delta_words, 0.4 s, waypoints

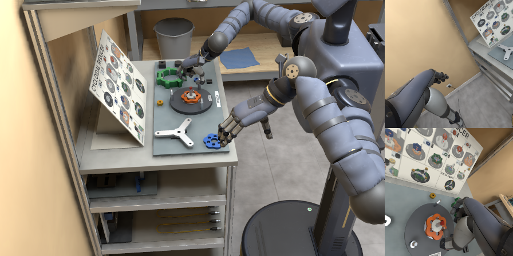R -26 947 1393, 0 100 0, -89 0 45, 25, tips 16 19 107, 16 75 108, 6 43 74, -10 40 66, -21 39 59. L 120 717 814, 0 100 0, 100 0 3, 96, tips 15 12 123, 21 -106 124, 4 -106 125, -13 -107 122, -28 -104 102. Base. Camera 1053, -1 65 76, 100 2 0

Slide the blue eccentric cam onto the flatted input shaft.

R up 6 tipaway 0 open 1t500500500i500500500m500500500r500500500l499500500 L right 0 B500500500
